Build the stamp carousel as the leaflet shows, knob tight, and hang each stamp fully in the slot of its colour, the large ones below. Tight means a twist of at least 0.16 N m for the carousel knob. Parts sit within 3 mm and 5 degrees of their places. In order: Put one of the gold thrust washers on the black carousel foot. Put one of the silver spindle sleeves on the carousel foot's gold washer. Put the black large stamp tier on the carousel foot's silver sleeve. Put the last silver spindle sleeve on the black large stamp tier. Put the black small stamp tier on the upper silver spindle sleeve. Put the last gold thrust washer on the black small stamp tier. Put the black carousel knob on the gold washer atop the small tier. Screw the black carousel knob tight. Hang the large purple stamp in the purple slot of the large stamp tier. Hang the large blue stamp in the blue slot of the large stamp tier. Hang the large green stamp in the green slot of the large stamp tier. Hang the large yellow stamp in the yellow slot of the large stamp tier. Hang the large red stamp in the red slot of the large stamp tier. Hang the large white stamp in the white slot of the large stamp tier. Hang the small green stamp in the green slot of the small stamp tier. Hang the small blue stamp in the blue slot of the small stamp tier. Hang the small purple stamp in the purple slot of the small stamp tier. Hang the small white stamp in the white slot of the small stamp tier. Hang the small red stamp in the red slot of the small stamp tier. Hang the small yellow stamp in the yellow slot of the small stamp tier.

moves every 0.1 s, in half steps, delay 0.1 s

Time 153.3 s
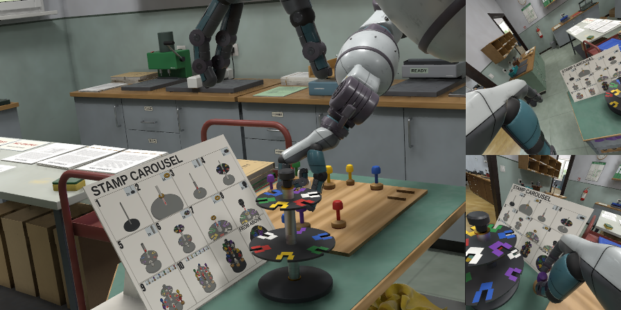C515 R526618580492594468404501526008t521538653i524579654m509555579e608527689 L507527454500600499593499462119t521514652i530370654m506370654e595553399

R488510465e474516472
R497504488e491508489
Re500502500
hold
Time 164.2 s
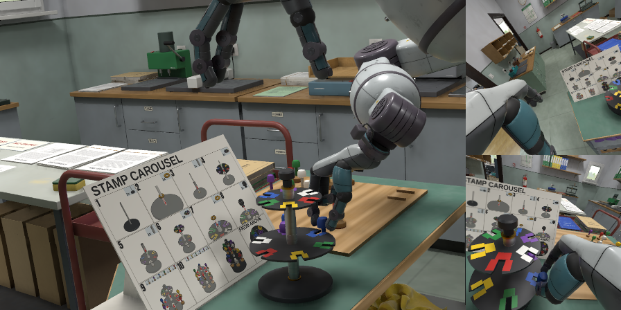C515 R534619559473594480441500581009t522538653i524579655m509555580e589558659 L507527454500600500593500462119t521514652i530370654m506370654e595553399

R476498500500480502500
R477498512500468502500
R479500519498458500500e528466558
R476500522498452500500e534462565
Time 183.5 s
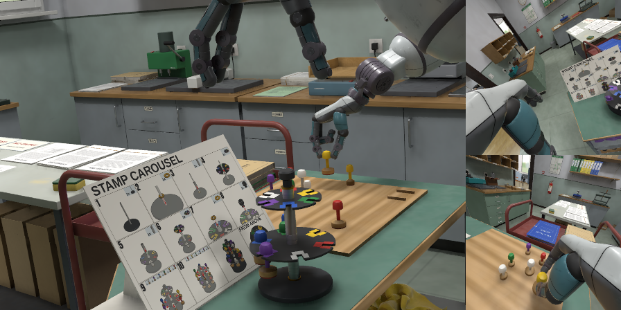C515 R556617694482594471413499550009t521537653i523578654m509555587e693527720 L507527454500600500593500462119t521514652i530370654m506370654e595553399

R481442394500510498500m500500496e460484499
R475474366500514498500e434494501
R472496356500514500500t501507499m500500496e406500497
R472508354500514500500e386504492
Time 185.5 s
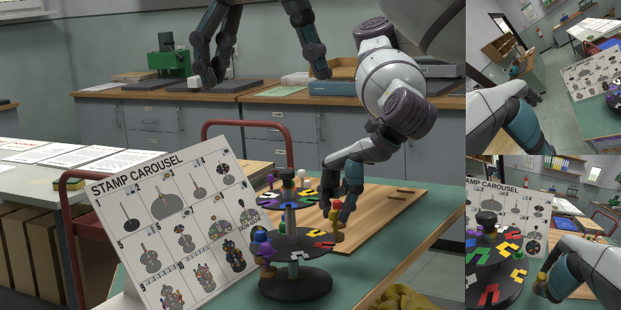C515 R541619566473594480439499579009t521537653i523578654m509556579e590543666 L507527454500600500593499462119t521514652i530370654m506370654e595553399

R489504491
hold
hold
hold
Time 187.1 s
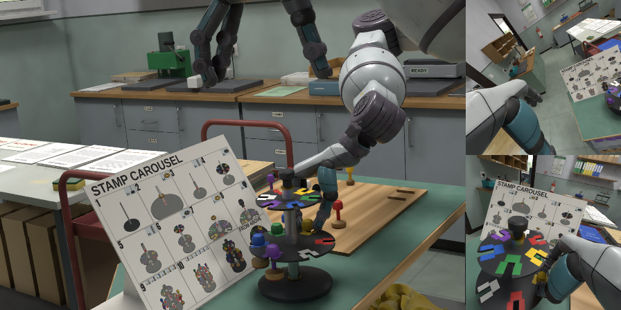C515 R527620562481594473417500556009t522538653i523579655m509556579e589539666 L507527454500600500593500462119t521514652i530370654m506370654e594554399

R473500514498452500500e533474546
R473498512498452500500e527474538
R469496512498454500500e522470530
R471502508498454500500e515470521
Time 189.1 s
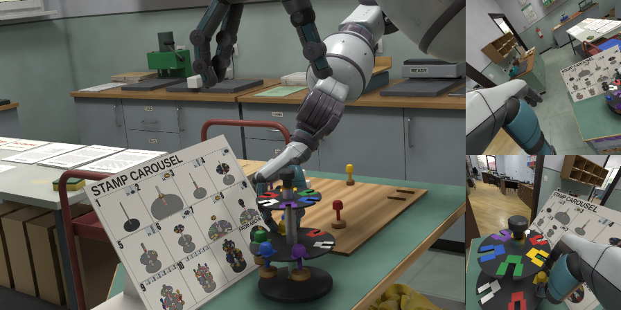C515 R515620564505594466401500486011t522537653i523581655m509556579e595521675 L507527454500600500593500462119t521514652i530370654m506370654e595553399

Rt500494500i499506500m500500501
R500498502t499492500m500499507
R499486518t499491501
R497470538t499493501m500500507
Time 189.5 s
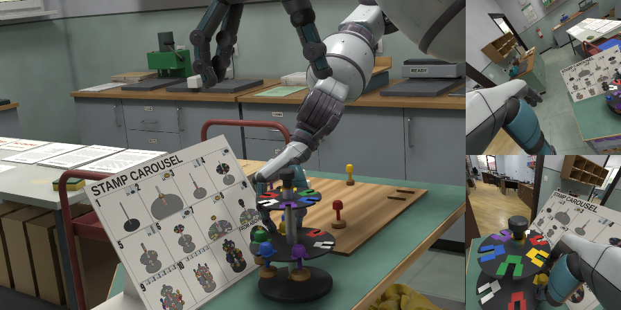C515 R515620564505594466401500486019t522531653i522586655m509555582e595521675 L507527454500600500593500462119t521514652i530370654m506370654e595553399

R507462565500502500500t500499500m499500507
R524466582500506500500t500502500m500500503e554462556
R547482598500510500500m500500503e573478573
R565492605500512500500m500500503e588494582
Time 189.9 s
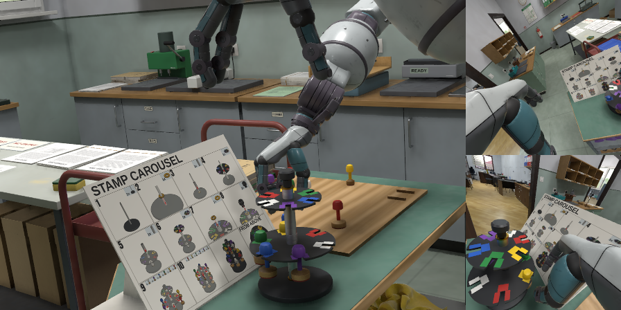C515 R518613578503594466401500489022t521528653i522587655m509555589e602515682 L507527454500600500593500462119t521514652i530370654m506370654e595554399

R574502610500514498500e600506585
R574502610500514498500e607506580
R575502608500514498500m500500501e611504574
R575502608500514500500m500500501e616502566
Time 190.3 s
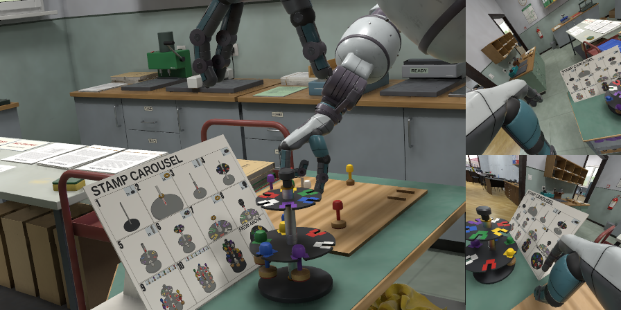C515 R532613600500594466400500499021t521529653i522587655m509554592e622516699 L507527454500600500593500462119t521514652i530370654m506370654e594554399

R577504608500514500500e620502561
R573500605500514498500
R564504589500512498500
R547500568502508498500
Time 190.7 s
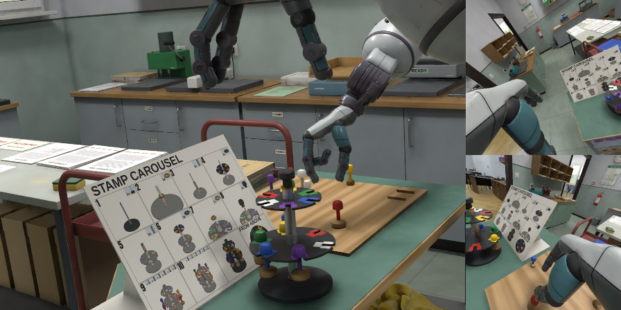C515 R547614622496594465400499509021t521529653i522587655m509554593e647517712 L507527454500600500593500462119t521514652i530370654m506370654e594554399

R525502538502504498500
R507500515
hold
hold
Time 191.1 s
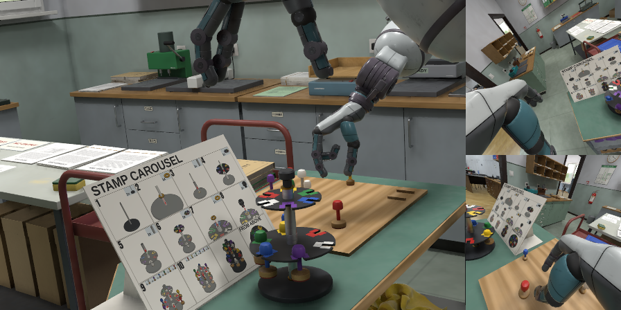C515 R552614628495594466401500512021t521529653i522587655m509554593e659518716 L507527454500600500593500462119t521514652i530370654m506370654e595554399

R497524484e478510494
R496548470e463530491
R493566457e453548489
R493568459e459556489
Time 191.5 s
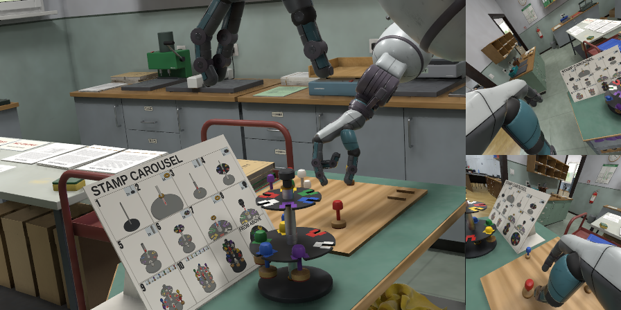C515 R552620625496594466401500512021t521529653i522587655m509554593e655520715 L507527454500600500593500462119t521514652i530370654m506370654e595553399

R494556466e469548490
R498544478e478538492
R499524490
hold
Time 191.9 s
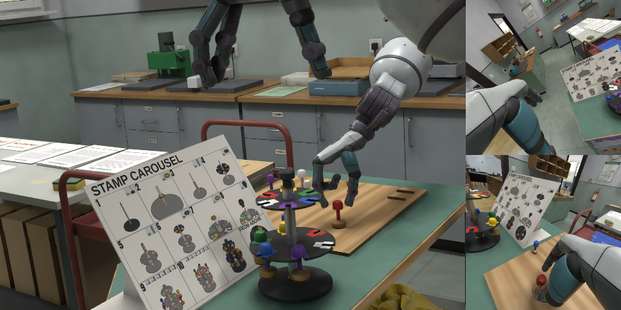C515 R550630618496594467401500512021t521529653i522587655m509554593e647530713 L507527454500600500593500462119t521514652i530370654m506370654e595553399

hold
hold
R502502500t500502500i500497500
R502504500t500506500i501494500
Rt500509500i501491500
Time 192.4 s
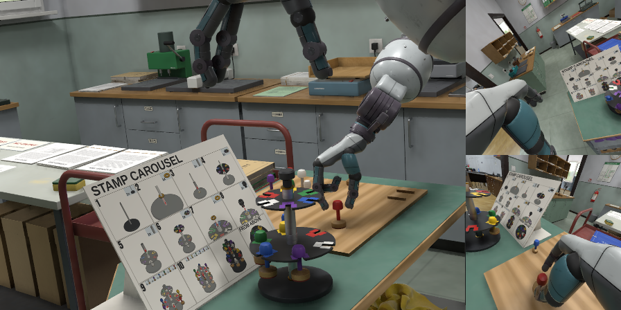C515 R550631618496594466401500512020t521530653i522586655m509554593e647531713 L507527454500600500593500462119t521514652i530370654m506370654e595554399

Rt500505500i501494500
Rt500504500i501494500
R500496500t500501499i500498499
R500472500t500505499i500495499m500500499
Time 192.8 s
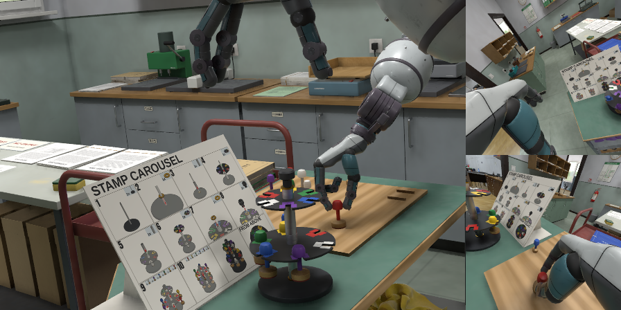C515 R551631618496594466401500512010t522536654i523579655m509554593e647531713 L507527454500600500593500462119t521514652i530370654m506370654e594554399

R500442500t501508498i501492498m500499496
R500414494e508440503
R501404482500502500500t500509498i501491498m500500496e500434498
R503418462500514500500m500500496
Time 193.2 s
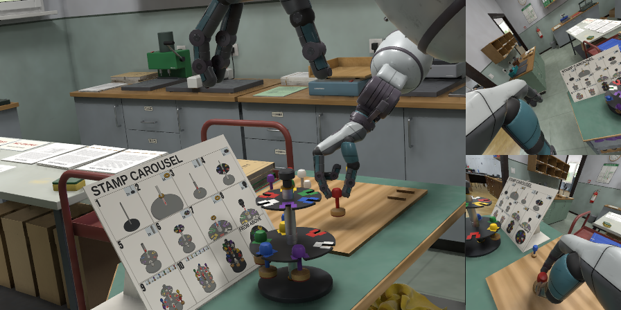C515 R551621618495594466401500512008t522537653i523577655m509554590e649525714 L507527454500600500593500462119t521514652i530370654m506370654e594554399

R504446444500528498500m500500496
R505478426500540498500t501509498m500500496e424520471
R504496416500546500500e395532452
R505508406500548500500m500500496e372542435
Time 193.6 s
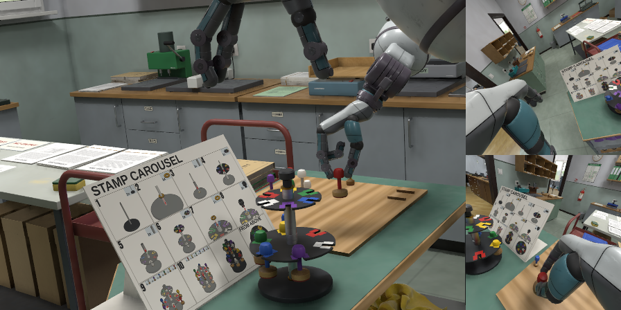C515 R551609608490594467404500529008t521537653i523577655m509554585e642522711 L507527454500600500593500462119t521514652i530370654m506370654e595553399

R505516402500550500500e358550414
R501518402502550500500m500500496e353554397
R497518404502550500500e360556384
R488522409502546500500e374558377
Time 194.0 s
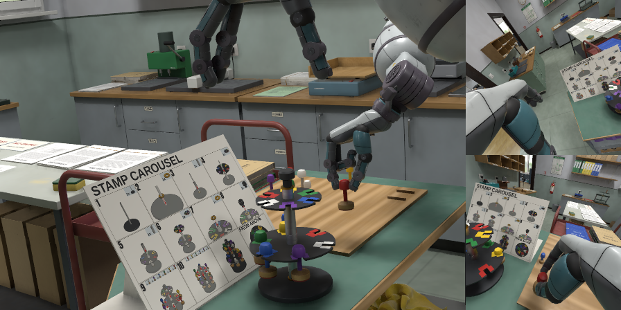C515 R552611590480594472420501560008t521537653i523577655m509554581e616531695 L507527454500600499593499462119t521514652i530370654m506370654e595553399

R478524414502540500500m500502499e392554378
R465528421502526500500e417546394
R455528427e440534414
R452526442e458522435
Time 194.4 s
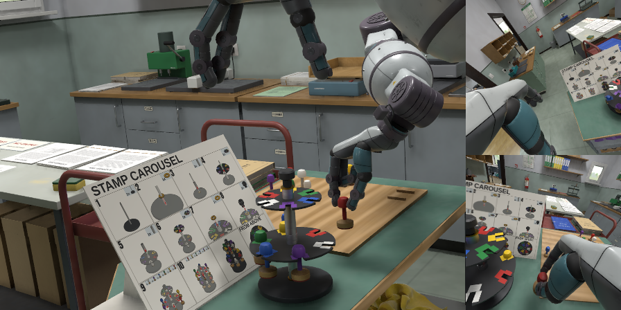C515 R547616573473594479439500579009t521537653i523577655m509556579e594542673 L507527454500600499593499462119t521514652i530370654m506370654e595553399

R457522457e471516452
R474514476e484510475
R489504491
hold
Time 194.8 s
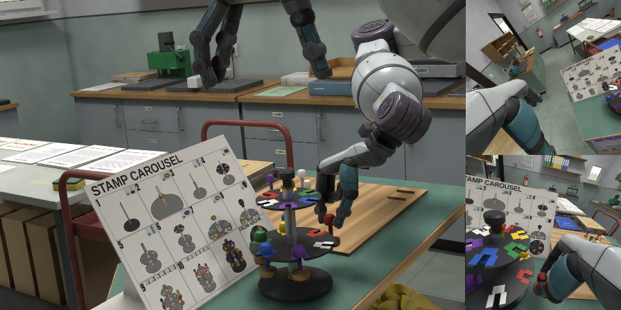C515 R539620564473594480440500580009t521537653i523577655m509556579e588545662 L507527454500600500593500462119t521514652i530370654m506370654e595553399

hold
R489496487
R478494474
R470494470
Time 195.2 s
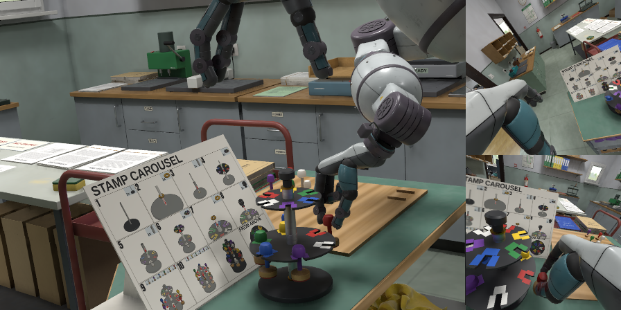C515 R538620563473594480439500580009t521537653i523577655m509556579e587545661 L507527454500600500593500462119t521514652i530370654m506370654e594554399

R472498476e486496475
R473500488500492500500e494488494
R476500498500480502500e505480514
R477500512500468502500e519476539
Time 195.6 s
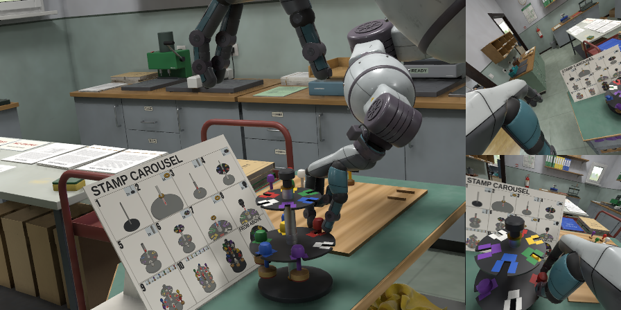C515 R532619558474594479438500578009t521537653i523577655m509556579e585544657 L507527454500600500593500462119t521514652i530370654m506370654e595553399

R477498518498458500500e530470556
R476498522498454500500t502509498e536468563
R477498520498452500500e536470561
R475498518498452502500e534472553
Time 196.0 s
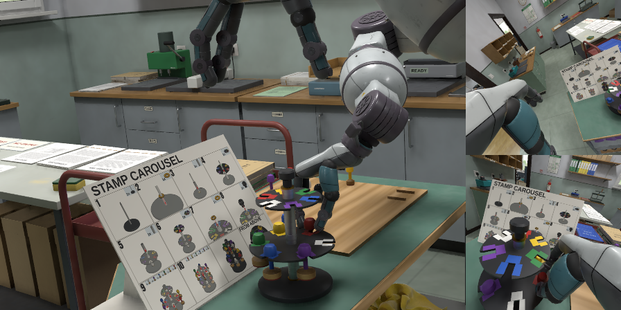C515 R528619561480594473420500560009t521537653i523577655m509556579e589539666 L507527454500600500593500462119t521514652i530370654m506370654e595554399

R473498516498452502500
R471498514498452502500
R471500510498454500500
R469500508498454500500e515466519
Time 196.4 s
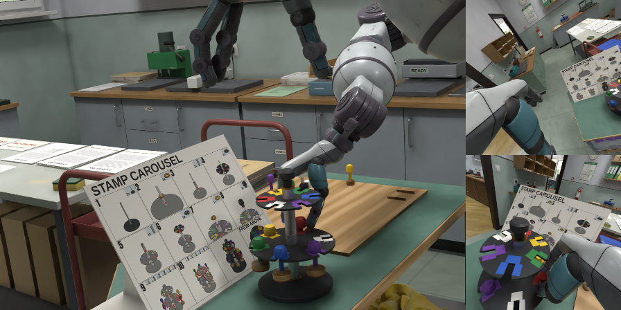C515 R523619563490594468405500530009t522537653i523577655m509556579e595534675 L507527454500600500593500462119t521514652i530370654m506370654e594554399

R470502504498452500500e505458508
R470502502498452500500e498454498
R474502500498458500500e493456489
R482496501498474502500e495468492
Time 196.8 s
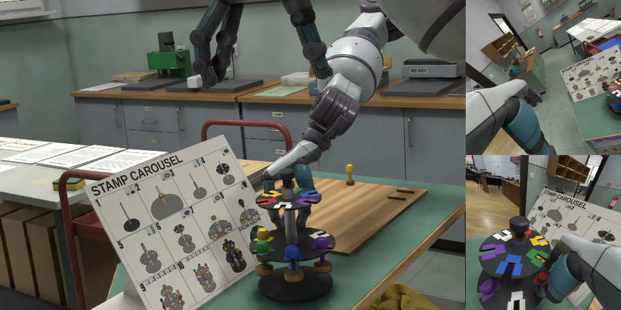C515 R517620564501594467400500498009t522537653i523577655m509556579e596526676 L507527454500600500593500462119t521514652i530370654m506370654e594554399

R494500500e498490496
Re500502500
hold
hold
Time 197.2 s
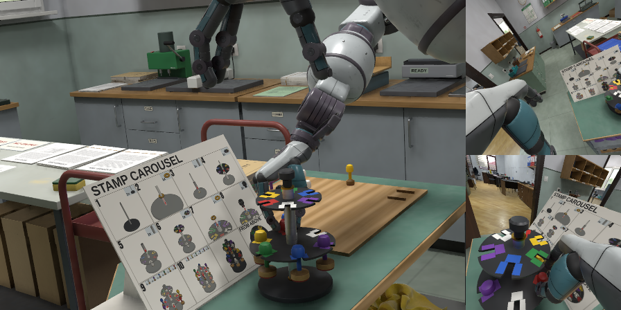C515 R515620564504594466401499486009t522537653i523577655m509556579e595521675 L507527454500600500593500462119t521514652i530370654m506370654e595553399

hold
Rt501506499i501495499
R500502498t500501500i500499500
Rt500499500i500501500
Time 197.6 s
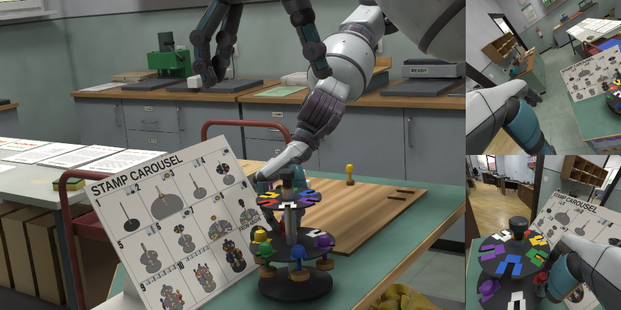C515 R515620564504594466401499486009t522537653i523577655m509556579e595522675 L507527454500600500593500462119t521514652i530370654m506370654e595553399

hold
R500502500t500499500i500501500
Rt500499500
Rt500496500i499504500
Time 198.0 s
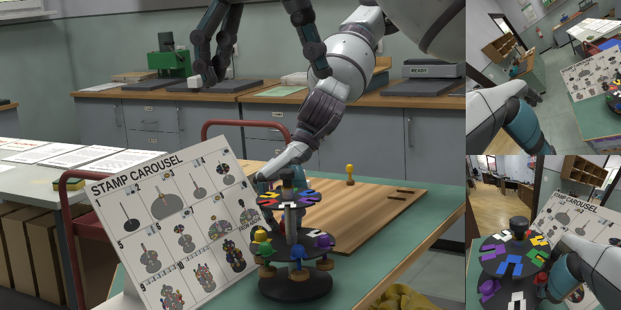C515 R515620564504594466401499486012t521536653i523579655m509556579e595522675 L507527454500600500593500462119t521514652i530370654m506370654e595553399

R500498504t500491500i499508499m500498504
R497484520t500490499i499507499m500499504
R495468542i500504500m500499509
R501460570500510500500t500499500i500501500m500499509
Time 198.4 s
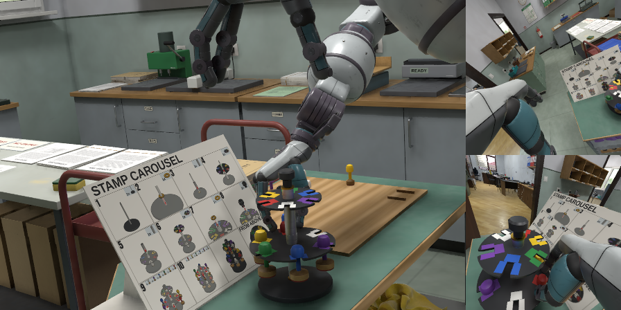C515 R515619565504594466401500486021t521529653i522586655m509555582e596521676 L507527454500600500593500462119t521514652i530370654m506370654e595554399

R513468593500522498500t500503500m500500508e558484562
R526484614500538498500m500499504e573508575
R533494623500546500500t500503500m500501503e581522576
R539500625500550500500e585526572
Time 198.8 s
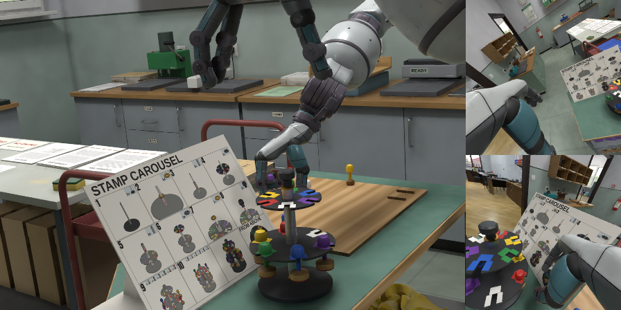C515 R517613583500594466400500501021t522528653i523587655m509554591e607518687 L507527454500600500593500462119t521514652i530370654m506370654e594554399

R539502625500552500500e582522564
R539502623502552500500e578522556
R537504623502552498500e573516547
R537500623502552498500e571510541
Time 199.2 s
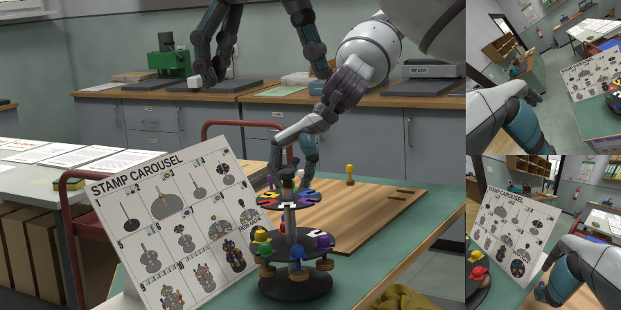C515 R524613609487594467407500536020t522530653i523587655m509555593e624523701 L507527454500600500593500462119t521514652i530370654m506370654e594554399

R537502625502552500500e568508537
R539502623502552500500e566508533
R537504625502554498500e560506528
R535500623502554498500e553502522
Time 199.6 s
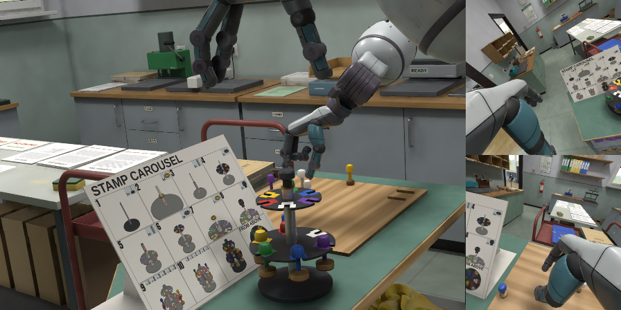C515 R532613634476594474426500567020t522530653i523587655m509555593e639526710 L507527454500600500593500462119t521514652i530370654m506370654e594554399

R537504623502552498500e551504520
R535502623502552500500e549502517
R535502625502552500500e547504515
R535502623502554498500e539502513
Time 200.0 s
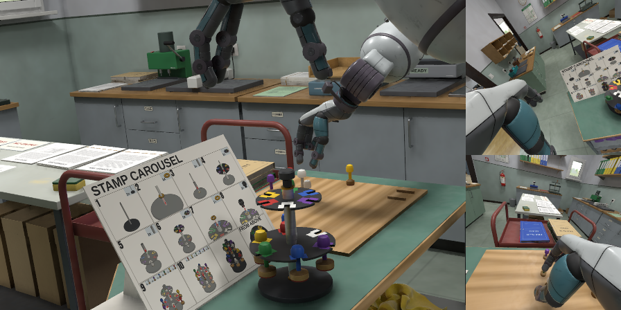C515 R539613660469594484455500589020t522530653i523587655m509555593e651526714 L507527454500600500593500462119t521514652i530370654m506370654e594554399

R536504621500552498500e535502511
R531502606500546498500e530502508
R526500588502538498500e522502506
R514500551502524498500e504500500
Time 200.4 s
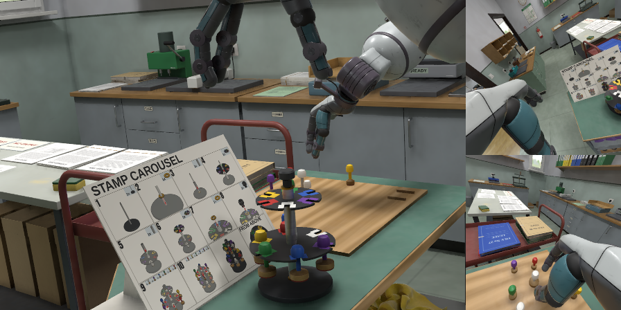C515 R546614684466594495489501599020t522530653i523587655m509555593e660527717 L507527454500600500593500462119t521514652i530370654m506370654e594554399

R505502520
hold
hold
hold
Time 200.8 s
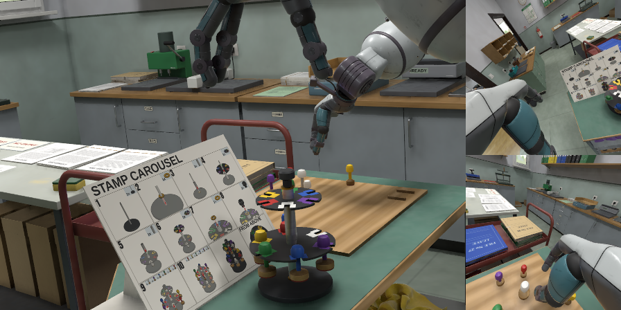C515 R548614691466594499499501600020t522530653i523587655m509555593e661527717 L507527454500600500593500462119t521514652i530370654m506370654e595554399

hold
R484524499
R470548498
R460566497
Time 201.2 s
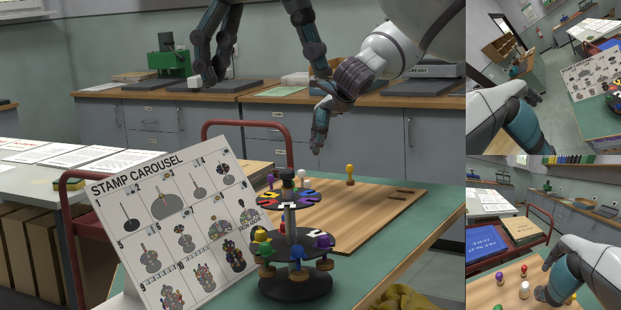C515 R547615691466594500499500600020t522530653i523587655m509555593e660527717 L507527454500600500593500462119t521514652i530370654m506370654e594553399

R458564499e451524485
R468556500e459520485
R480542499e473516490
R492522499
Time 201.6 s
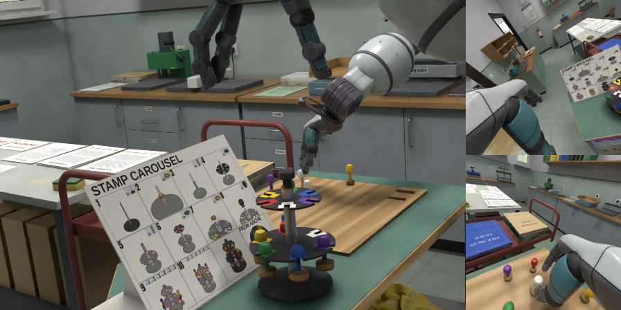C515 R539628691467594499499500600020t522530653i523587655m509555593e650533714 L507527454500600500593500462119t521514652i530370654m506370654e595553399

hold
hold
R500500500
Ri500498500
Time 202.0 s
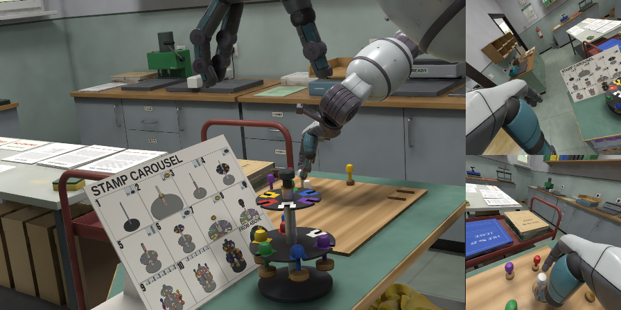C515 R538631691466594500499500600020t522530653i523587655m509555593e649534713 L507527454500600500593500462119t521514652i530370654m506370654e594553399

R500504502t500504500i501495500
R500504502t500507500i501492500
Rt500510500i501490500
Rt500502500i500497500m500500499
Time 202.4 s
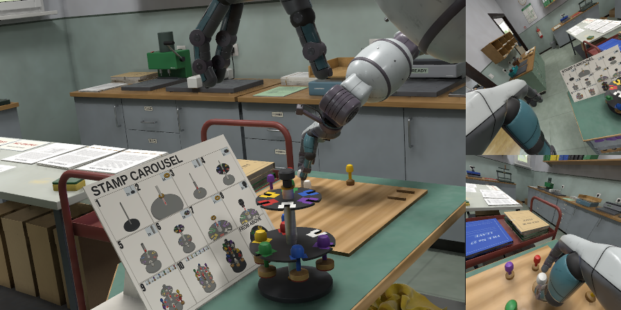C515 R538631691466594499499500600015t522533653i523582655m509555593e649535713 L507527454500600500593500462119t521514652i530370654m506370654e594554399

Rt500498500m499500500
R500496500t500501499i500497499m500500499
R500470500t500506498i501492498m500499496
R500438498t500508498i501491498e512472505
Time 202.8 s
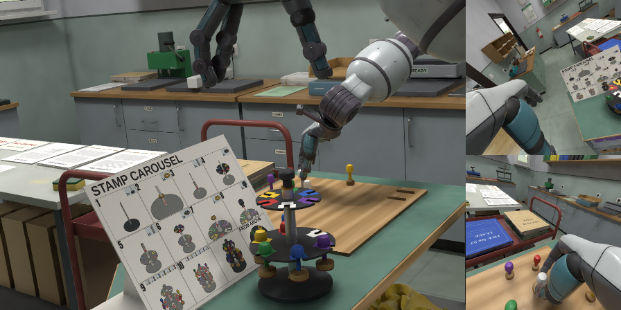C515 R538631691466594500499500600012t522535653i523579655m508555593e649534713 L507527454500600500593500462119t521514652i530370654m506370654e595554399

R501408490m500500496e512458505
R504396476500498500500t501507499m500500496e514456505
R508414436500492500500m500500496e500466500
R511444399500484500500i501494498m500500496e484476495
